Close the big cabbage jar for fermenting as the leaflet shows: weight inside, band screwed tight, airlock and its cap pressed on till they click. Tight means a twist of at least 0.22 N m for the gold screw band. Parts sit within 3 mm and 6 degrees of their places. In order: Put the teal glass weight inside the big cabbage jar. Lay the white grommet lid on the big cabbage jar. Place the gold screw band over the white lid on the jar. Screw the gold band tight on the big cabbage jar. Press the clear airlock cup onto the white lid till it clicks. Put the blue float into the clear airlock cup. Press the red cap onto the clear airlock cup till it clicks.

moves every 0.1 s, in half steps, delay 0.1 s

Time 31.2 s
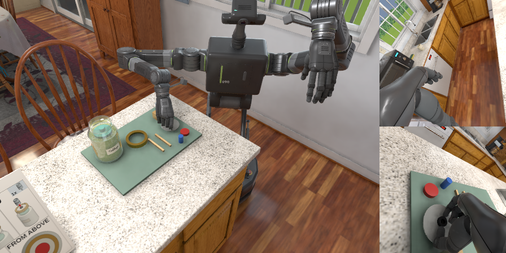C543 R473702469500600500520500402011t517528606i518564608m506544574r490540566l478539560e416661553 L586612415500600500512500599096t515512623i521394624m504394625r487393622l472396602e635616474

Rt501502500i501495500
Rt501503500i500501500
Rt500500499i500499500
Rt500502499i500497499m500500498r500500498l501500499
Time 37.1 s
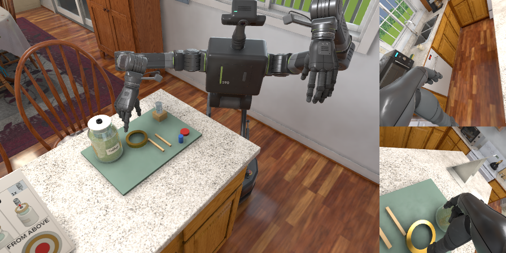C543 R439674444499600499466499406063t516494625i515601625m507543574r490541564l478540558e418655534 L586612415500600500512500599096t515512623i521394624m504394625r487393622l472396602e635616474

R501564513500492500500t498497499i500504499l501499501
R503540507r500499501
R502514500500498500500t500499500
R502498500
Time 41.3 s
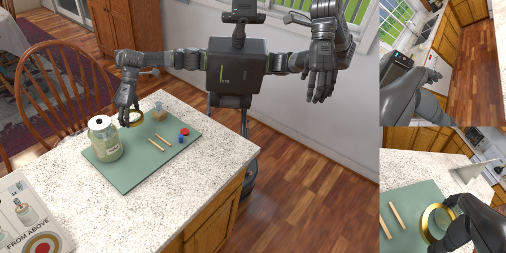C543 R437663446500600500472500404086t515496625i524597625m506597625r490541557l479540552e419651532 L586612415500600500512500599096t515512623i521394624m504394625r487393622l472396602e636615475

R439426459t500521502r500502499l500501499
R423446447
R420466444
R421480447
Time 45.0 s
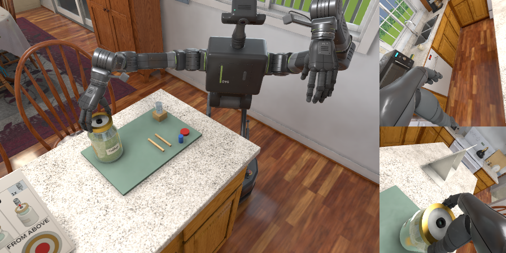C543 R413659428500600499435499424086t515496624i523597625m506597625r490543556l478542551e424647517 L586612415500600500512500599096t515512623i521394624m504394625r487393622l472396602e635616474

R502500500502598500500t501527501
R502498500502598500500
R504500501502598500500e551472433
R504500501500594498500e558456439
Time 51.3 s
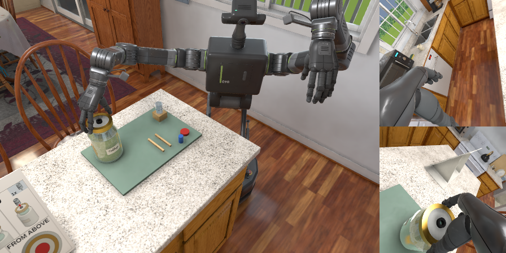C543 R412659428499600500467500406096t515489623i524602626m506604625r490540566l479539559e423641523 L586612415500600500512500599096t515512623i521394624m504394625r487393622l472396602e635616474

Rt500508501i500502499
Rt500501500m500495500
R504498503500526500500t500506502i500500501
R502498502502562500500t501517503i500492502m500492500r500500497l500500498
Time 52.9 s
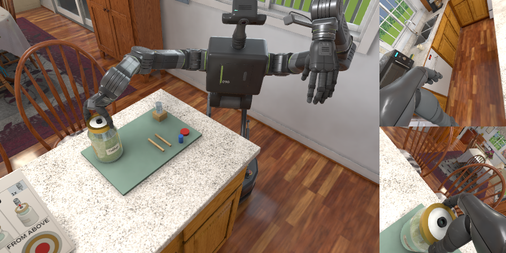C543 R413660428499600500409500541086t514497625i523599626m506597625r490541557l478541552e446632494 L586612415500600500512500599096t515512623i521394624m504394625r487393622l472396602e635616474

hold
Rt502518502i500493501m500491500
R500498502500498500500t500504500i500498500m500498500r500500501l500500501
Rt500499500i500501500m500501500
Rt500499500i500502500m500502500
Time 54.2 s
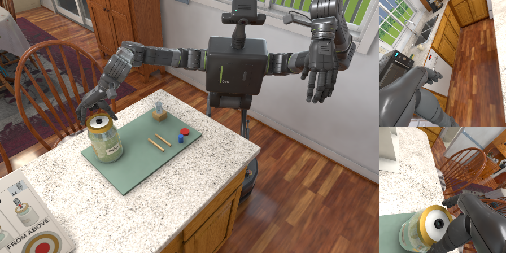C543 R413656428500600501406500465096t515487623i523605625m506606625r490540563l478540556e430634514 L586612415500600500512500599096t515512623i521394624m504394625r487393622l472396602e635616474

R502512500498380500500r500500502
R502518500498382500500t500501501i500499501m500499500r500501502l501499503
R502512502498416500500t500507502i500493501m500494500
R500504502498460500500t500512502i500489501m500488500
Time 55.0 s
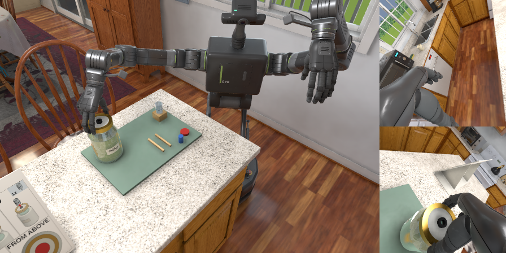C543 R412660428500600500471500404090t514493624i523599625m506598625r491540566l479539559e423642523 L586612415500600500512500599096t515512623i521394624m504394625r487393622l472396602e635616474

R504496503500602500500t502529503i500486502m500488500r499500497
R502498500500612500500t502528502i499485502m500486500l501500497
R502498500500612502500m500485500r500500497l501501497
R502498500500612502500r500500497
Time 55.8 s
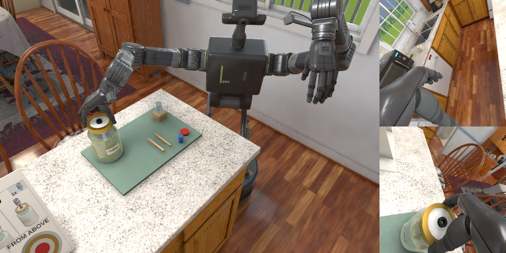C543 R413660428500600500400500491087t514496625i523598626m506598625r490541560l479540554e434633507 L586612415500600500512500599096t515512623i521394624m504394625r487393622l472396602e635616474

hold
hold
R502502500500512500500r500501498l500501499
R502506500500524500500
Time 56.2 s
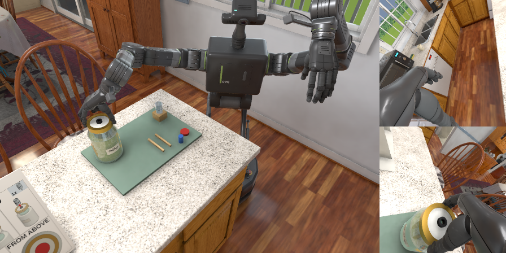C543 R413660428500600500400500492087t515495625i523598626m506597625r490541557l479540552e434633507 L586612415500600500512500599096t515512623i521394624m504394625r487393622l472396602e635616474

R502506500500528500500
R500506500502528500500
R500504500502530500500
R500504500502530500500
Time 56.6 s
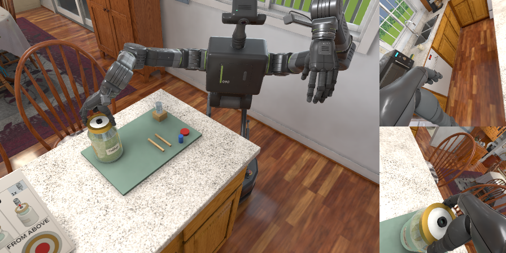C543 R413660428499600500401500511087t515495625i523598626m506597625r490542556l478541551e439633502 L586612415500600500512500599096t515512623i521394624m504394625r487393622l472396602e635616474

R500504500500530500500
R500504500500530500500
R500504502500530498500
R500504502500530498500
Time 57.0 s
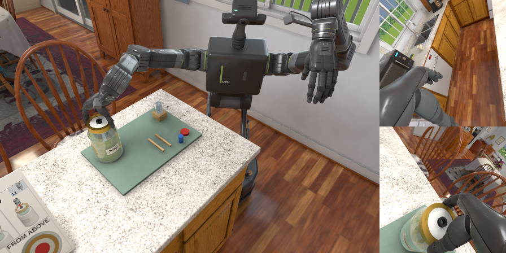C543 R413660428499600499405500532087t514496625i524598626m506598625r490542556l478541551e444632496 L586612415500600500512500599096t515512623i521394624m504394625r487393622l472396602e635616474

R500506502502530500500e536500467
R500504502502528500500
R500498502500498500500t509527502m499486500r500501500l500501499
hold
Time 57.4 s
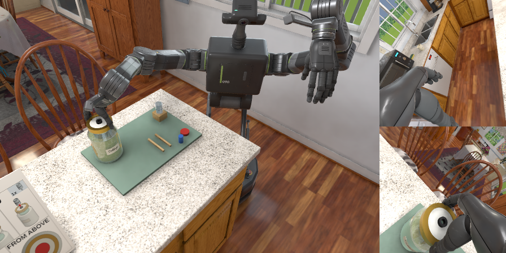C543 R413660428499600500413499548086t510496625i525598626m507598625r490542556l478541551e448632492 L586612415500600500512500599096t515512623i521394624m504394625r487393622l472396602e635616474

R499498504t511526502
Rt506527501i498486501
hold
R502498502500500500500t502527501m500488499
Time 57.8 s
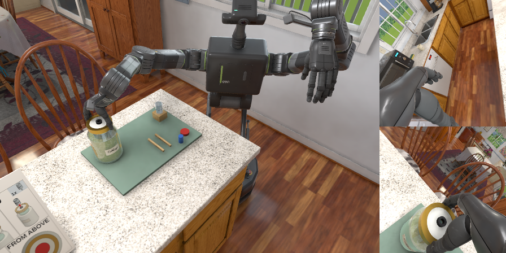C543 R413660428499600500410499543086t517496625i524597626m505596626r490543556l478542551e447632494 L586612415500600500512500599096t515512623i521394624m504394625r487393622l472396602e635616474

hold
hold
hold
Rt500527502m501488500
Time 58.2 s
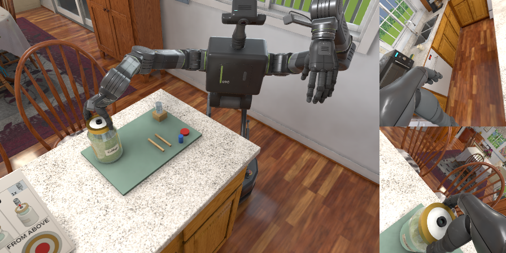C543 R413660428499600500410500543086t517496625i523597625m505596626r490543556l478542551e446632494 L586612415500600500512500599096t515512623i521394624m504394625r487393622l472396602e635616474

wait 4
Rt500515502i499493501m501493500
R500498502500498500500t500501500i500499500m500499500
Rt500499500i500501500m500501500
R500494502t500499500i500502500m500502500
R502476502500496500500t500499500i500502500m500503500
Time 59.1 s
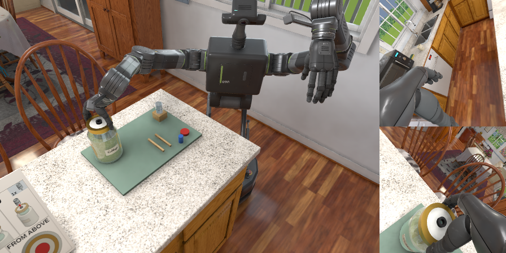C543 R413660428499600500409500542091t517492624i523599625m505598626r490543556l478542551e447632494 L586612415500600500512500599096t515512623i521394624m504394625r487393622l472396602e635616474

R503456505500488500500t500499500i500503500m500503500
R513456515498476500500t500496499i500506499m500508500r500499502l500499501
R524472530498468500500t498504500i500497500m501497499r500497510l501497509e459474559
R533488540500462500500t498511501i500488501m501490500e450478571
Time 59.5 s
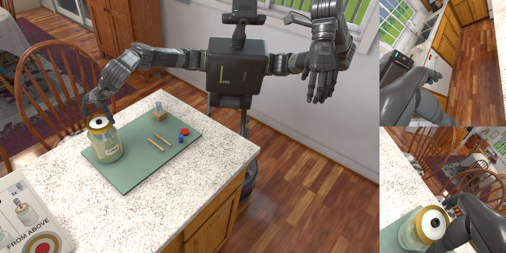C543 R415653431499600499404500528096t516490624i523603625m505603626r490541559l478541553e443627500 L586612415500600500512500599096t515512623i521394624m504394625r487393622l472396602e635616474

R534498542500462500500t499514501i500486501e454484572
R536504542500460500500t500512500i500488500m501488500e455496566
R536504540500462498500t500510500i500490500m500488500e461506561
R538504543500460498500t500510500i500490500m500488500e463512558
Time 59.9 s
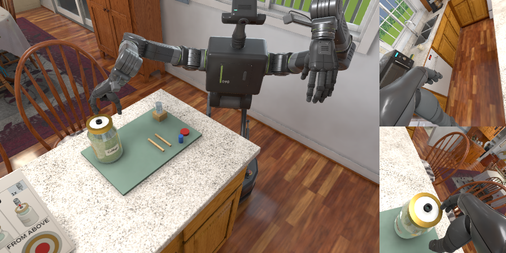C543 R422654439499600499400499501065t515506625i523586626m506586625r490540566l479539559e433626515 L586612415500600500512500599096t515512623i521394624m504394625r487393622l472396602e635616474

R536504542500460500500t500502500i500499500m500499500
R536504542500462500500t500510499i500496499m500497499r500500498l500500499
R536504542502462500500t500501500i500497500m500497500r499500500l501500500
R536504540502462498500t500503500r500500501l500500501
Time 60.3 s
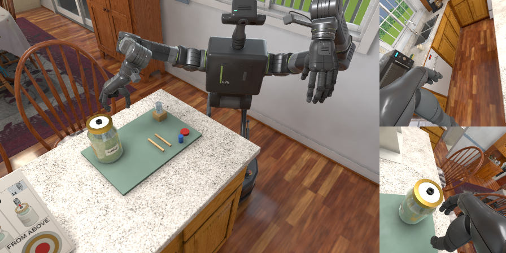C543 R429656447499600499404499473050t515515624i523580625m506581625r490540565l479539559e427630526 L586612415500600500512500599096t515512623i521394624m504394625r487393622l472396602e635616474

R536504540500462498500t500506500i500496500m500496500r500500501l501500500
R534504542500462498500t501517497i500492499m500493498r500500497l500500498
R534506542500460500500t500501500i501500500m500501500r500501500l500500499
R536506540500460500500t500495500i500502500m500502500r500500501l500500501
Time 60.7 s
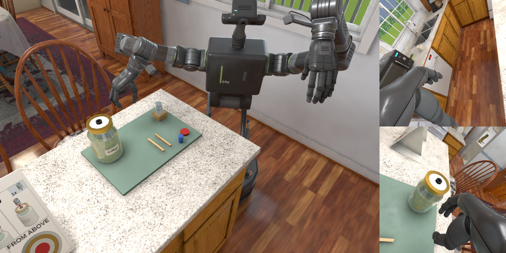C543 R436657456500600499415499448034t516525623i524574625m506575624r490540564l479539558e422636535 L586612415500600500512500599096t515512623i521394624m504394625r487393622l472396602e635616474

R536506540500462500500m500504501r500500502
R536504542500462500500i500502500
R536506542502462498500
R536508542502462498500
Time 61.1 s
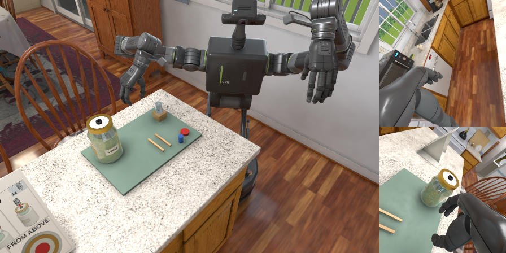C543 R443659464500600499432499426048t515516624i524578625m506578625r490540566l479539560e419643542 L586612415500600500512500599096t515512623i521394624m504394625r487393622l472396602e635616474

R536508540500460500500
R535508540500460500500
R535508540500462500500
R536510540500462498500
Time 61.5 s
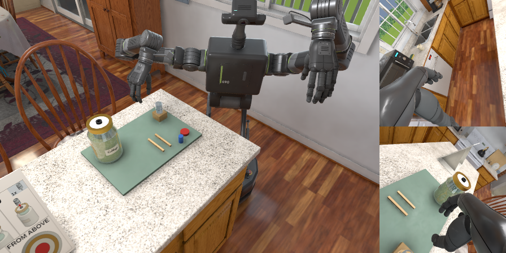C543 R450661472500600499455499411048t515516624i524578625m506578625r490540566l479539560e417650549 L586612415500600500512500599096t515512623i521394624m504394625r487393622l472396602e635616474

R536512540500462498500
R535512540500460500500
R533514540500460500500
R531520537500460500500
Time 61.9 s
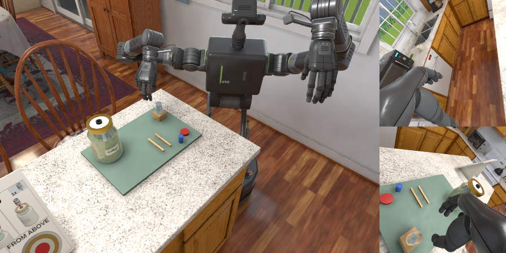C543 R456664480500600499482499402048t515516624i524578625m506578625r490540566l479539560e416657555 L586612415500600500512500599096t515512623i521394624m504394625r487393622l472396602e635616474

R530528533500462500500
R520538523500462500500
R510542510500464498500
R505528503502476498500
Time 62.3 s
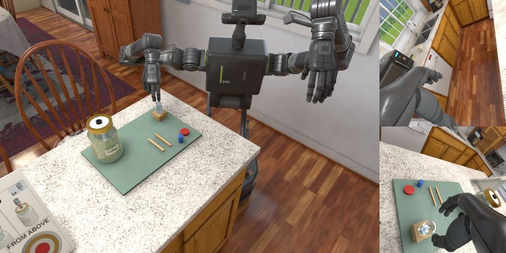C543 R460671484500600499506499400048t515516624i524578625m506578625r490540566l479539560e417664559 L586612415500600500512500599096t515512623i521394624m504394625r487393622l472396602e635616474

R502508500
hold
hold
hold
R504516503
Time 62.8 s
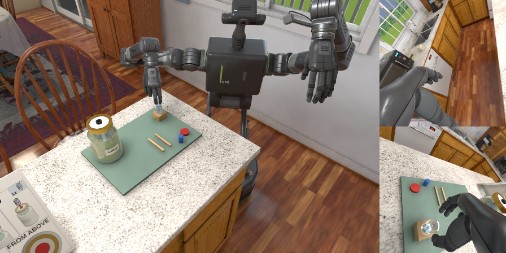C543 R460673484501600500513500401048t515516624i524578625m506578625r490540566l479539560e417667562 L586612415500600500512500599096t515512623i521394624m504394625r487393622l472396602e635616474

R504534501
R504544501
R504544501500498502500t500503500i500497500m500497500
R502538500t500505500i500495500m500495500
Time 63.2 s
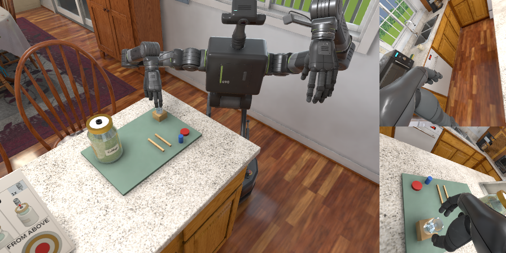C543 R460680484501600500513500401048t515516624i524578625m506578625r490540566l479539560e418670565 L586612415500600500512500599096t515512623i521394624m504394625r487393622l472396602e635616474

R502528502t500505500i500495500
R502514502t500504500i500495500m500495500
R502504500500502500500t500504500i500495500m500495500
Ri500495500m500495500
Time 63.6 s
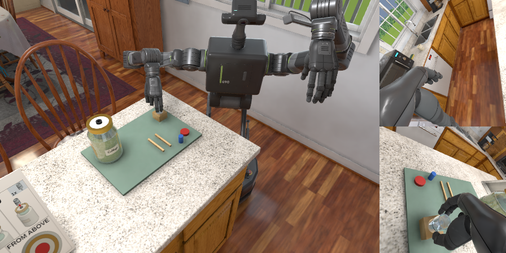C543 R460686485500600500514500401036t515521624i524572625m506572625r490540566l479539560e418672567 L586612415500600500512500599096t515512623i521394624m504394625r487393622l472396602e635616474

Rt500503500i500495500m500495500
Rt500504500i500495500m500495500
Ri500495500m500495500
Rt500504499i499498499m500498499
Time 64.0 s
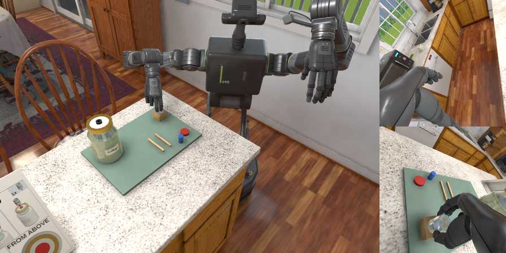C543 R460686484500600500513500401029t515523625i524567626m506567626r490540566l479539560e418672567 L586612415500600500512500599096t515512623i521394624m504394625r487393622l472396602e635616474

Rt501514497i499494498m500495498r500500498l500500498
Rt502524493i498490497m500491496r500500497
R504486503t502526492i499488496m500489495l501500497
R504468503t502525492i498486496m499487495r500500497l501501497
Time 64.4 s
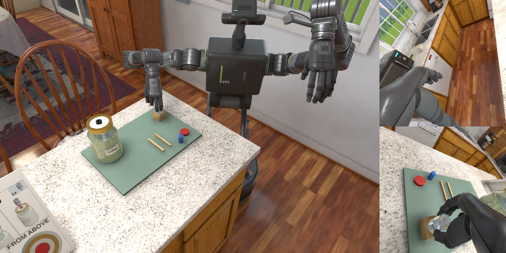C543 R460685485500600500513500401026t515526624i524566625m506566625r490540564l479539558e418672567 L586612415500600500512500599096t515512623i521394624m504394625r487393622l472396602e635616474

R502446500500502500500r500500497
R498428498500506500500r500500497l501500498
R485420483500514500500r500500497l500500498
R466424456500520500500
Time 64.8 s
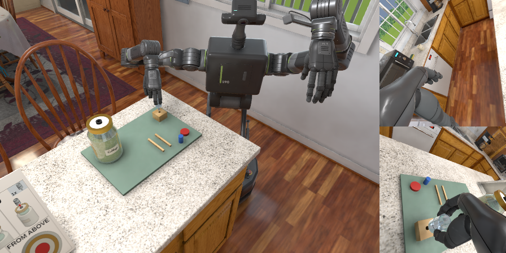C543 R459672483500600500508500400025t515525624i524566625m505566625r490540561l479540555e417665561 L586612415500600500512500599096t515512623i521394624m504394625r487393622l472396602e635616474

R448434436500522500500r500501497l500500498
R440442426500522500500
R436446423500524502500r500501498l500501498
R435448421500524502500
